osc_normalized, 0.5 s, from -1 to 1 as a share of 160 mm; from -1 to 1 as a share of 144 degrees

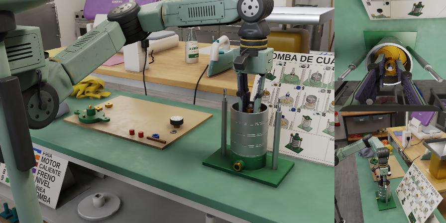R 605 -387 175, 0 0 -100, -2 -100 0, 21. Base. Camera -210 -719 495, 75 55 -36, 58 -81 -4

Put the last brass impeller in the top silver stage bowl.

[0.001, 0.001, -0.005, 0.000, -0.002, 0.000, 0.45, 0.000, 0.000, 0.000]
